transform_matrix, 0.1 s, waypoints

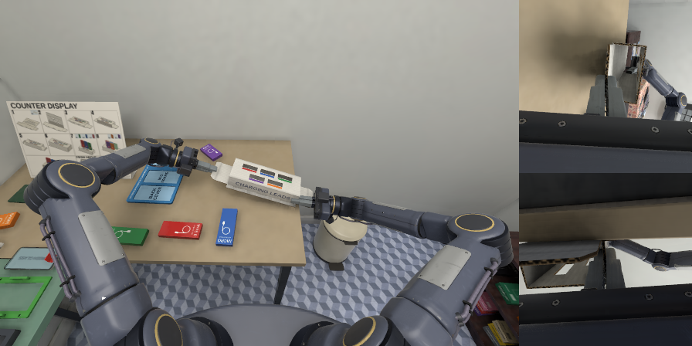R 512 -111 832, 15 99 -1, -99 15 0, 2. L 600 192 889, 8 -89 -46, -6 -46 88, 2. Base. Head 2 47. Camera 53 2 1466, 68 2 -73, 3 -100 0
right matrix: -0.001 -0.989 0.145 0.512 -0.009 0.145 0.989 -0.111 -1.000 -0.001 -0.009 0.832; gripper: 0.002
left matrix: 0.995 -0.057 0.077 0.600 0.042 -0.463 -0.886 0.192 0.086 0.885 -0.458 0.889; gripper: 0.002
base: 0.000 0.000 0.000
head: 0.030 0.822

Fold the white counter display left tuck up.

right matrix: -0.005 -0.989 0.146 0.512 -0.050 0.146 0.988 -0.109 -0.999 -0.003 -0.050 0.831; gripper: 0.000
left matrix: 0.991 -0.089 0.096 0.600 0.011 -0.674 -0.739 0.191 0.131 0.734 -0.667 0.879; gripper: 0.000
base: 0.000 -0.001 0.000
head: 0.041 0.821
